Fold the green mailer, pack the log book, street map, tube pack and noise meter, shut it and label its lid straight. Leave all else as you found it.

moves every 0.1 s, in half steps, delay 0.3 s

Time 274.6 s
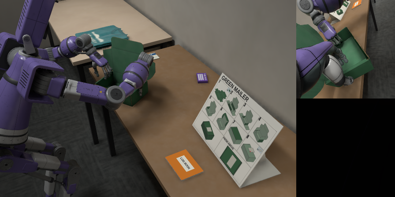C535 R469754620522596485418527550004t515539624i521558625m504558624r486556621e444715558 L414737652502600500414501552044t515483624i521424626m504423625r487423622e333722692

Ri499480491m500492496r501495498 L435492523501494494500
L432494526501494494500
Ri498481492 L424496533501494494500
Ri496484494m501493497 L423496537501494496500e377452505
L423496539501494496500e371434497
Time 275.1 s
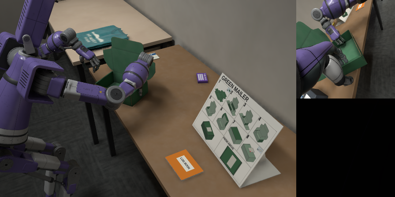C535 R469754620522596485418527550004t515538624i522558625m504558624r487556621e443715558 L398729656508600503411506546044t515482624i521424626m504423625r487423622e317718697

Rt501537480i496483493 L427496538501494496500e369416486
Ri497481492 L429498536501494496500e371376472
L438498534e387324464
Ri499480491 L445500530500498498500e423294452
L454502530500498498500e454328443
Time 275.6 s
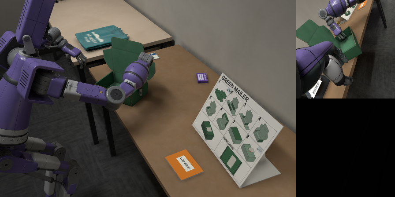C535 R469754620522596485418527550004t515538624i522558626m504557624r487556621e444716558 L379727665513599505409510541044t515482624i521424626m504423625r487423622e284704697

Ri495483493m500492497 L451500533503496497500e461380439
Ri492488495r501495498 L449498533501494496500
Ri493486494 L447498532501494496500
Ri497481491 L444500534501496496500
L448498535
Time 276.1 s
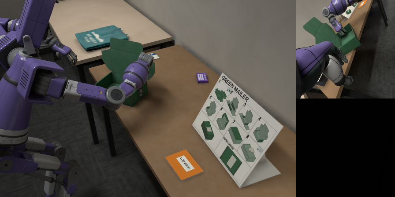C535 R469754620522596485418527550004t516537624i529556625m504557624r487556621e444716558 L365728672515599506409511539043t515482624i521424626m504423625r487423622e265662684

Ri499479491 L466500522500498498500
hold
hold
hold
hold
